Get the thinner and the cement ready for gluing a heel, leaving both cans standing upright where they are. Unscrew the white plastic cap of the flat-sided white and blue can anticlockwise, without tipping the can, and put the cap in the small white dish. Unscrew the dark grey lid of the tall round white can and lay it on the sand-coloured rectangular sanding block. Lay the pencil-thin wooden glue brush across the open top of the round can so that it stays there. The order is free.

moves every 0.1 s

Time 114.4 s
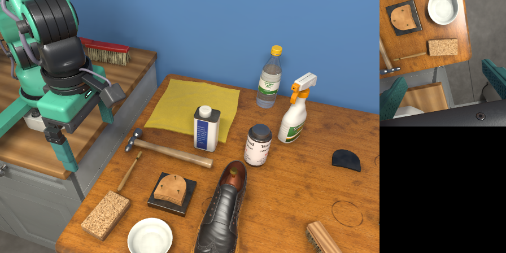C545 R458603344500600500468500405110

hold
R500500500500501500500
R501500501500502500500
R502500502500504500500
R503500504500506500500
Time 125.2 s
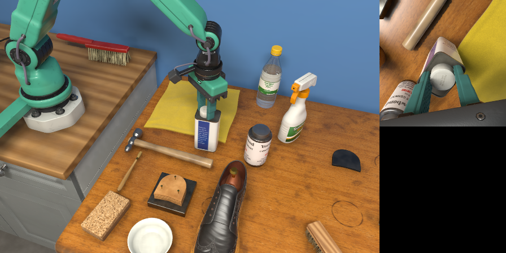C545 R512644408501600500447501585033

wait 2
R498510501
hold
R498510501500499501500
R498510501500494501500
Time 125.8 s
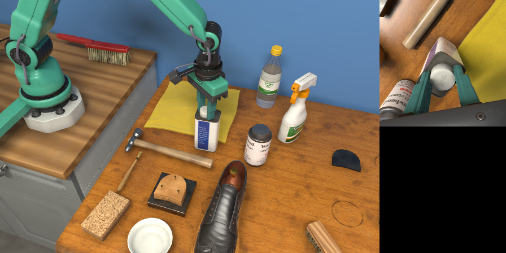C545 R512644408501600500445500583033

R498510501500487501500
R498510501500476501500
R498510501500467501500
R498510501500461501500
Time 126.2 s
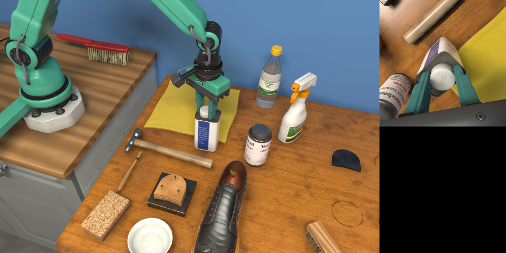C545 R512644408500600500428500569033

R498510501500458500500
R498510501500457500500
R498510501500456501500
R498510501500456501500
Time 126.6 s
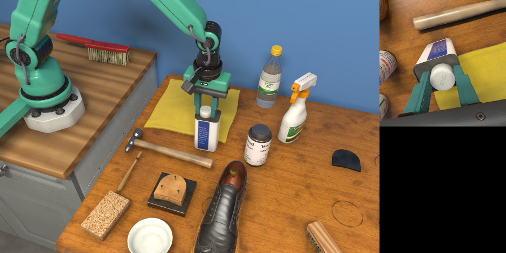C545 R512644408501600500404501529033

R498510501500456501500
R498510501500457501500
R498510501500457501500
R498510501500457501500
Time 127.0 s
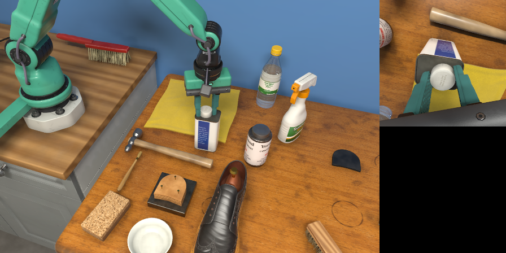C545 R512643408501600500402500480033

R498510501500456500500
R498510501500456500500
R498510501500456500500
R498510501500457501500
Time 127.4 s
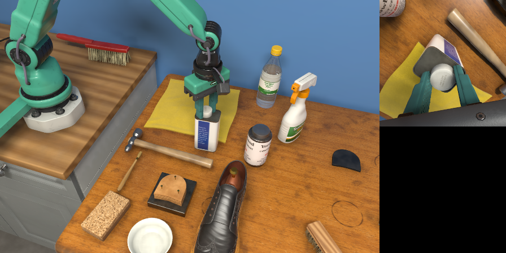C545 R512643408501600500423501436033

R498510501500457501500
R498509501500457501500
R498510501500456501500
R498510501500456501500
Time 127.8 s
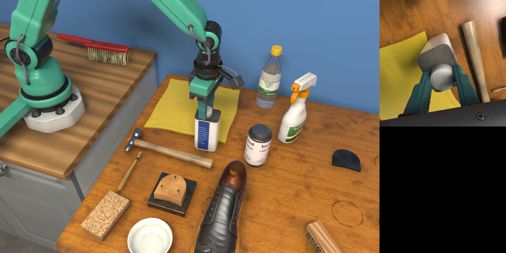C545 R512643408501600500461500408033

R498510501500460501500
R498510501500468501500
R498510501500477501500
hold
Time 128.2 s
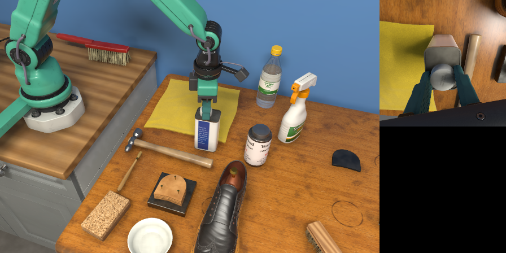C545 R513643408501600500499500400033

hold
hold
hold
R498510501500499501500
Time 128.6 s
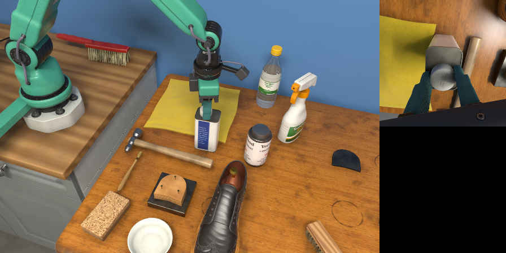C545 R513643408500600500504500400033

R498510501500493501500
R498510501500485500500
R498510501500475500500
R498510501500466501500
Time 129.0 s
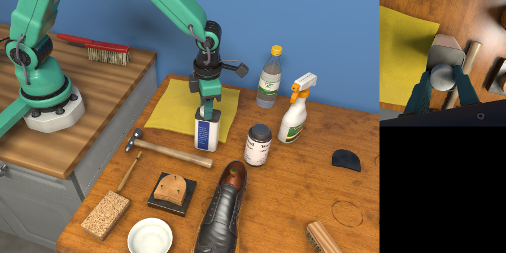C545 R513643408501600500522500402033

R498510501500460501500
R498510501500458501500
R498510501500457501500
R498510501500457501500
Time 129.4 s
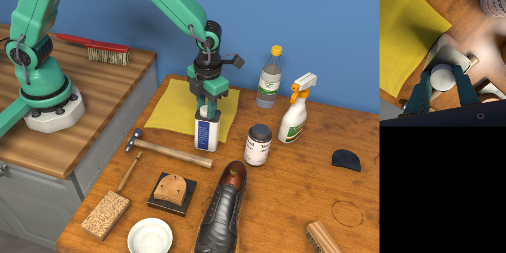C545 R512643409501600500564500423033

R498510501500456501500
R498510501500456501500
R498510501500456501500
R498510501500457501500
